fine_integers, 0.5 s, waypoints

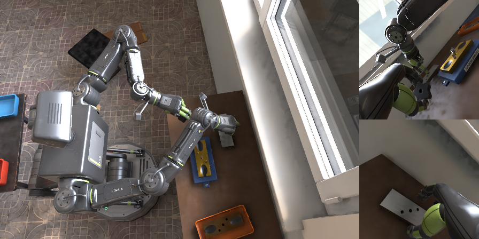R 634 92 57, -2 1 -100, 99 13 -2, 68, tips 15 5 124, 23 88 125, 6 89 125, -10 40 66, -21 39 59. L 455 142 96, 48 -8 -87, -81 34 -48, 36, tips 15 -21 124, 24 -75 125, 6 -69 125, -10 -43 56, -22 -42 51. Base. Camera 504 -333 1158, -6 40 -92, 100 -2 -7
63362,9197,5688,-20587,-23436,57,6820,1478,521,12410,2339,8832,12545,646,8851,12542,-977,4026,6577,-2135,3944,5926,45460,14169,9586,-15512,22547,-4968,3577,1521,-2119,12397,2372,-7456,12522,619,-6936,12495,-1002,-4334,5570,-2187,-4214,5062,0,0,0

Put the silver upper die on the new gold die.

63875,9621,4443,-20638,-23461,-63,6823,1481,537,12397,2334,8827,12548,647,8898,12553,-986,3992,6506,-2121,3956,5941,45438,14071,9628,-15504,22550,-4972,2043,1669,-4288,11814,2101,-5962,12165,697,-6250,12262,-1014,-4361,5553,-2150,-4214,5060,-3,0,1
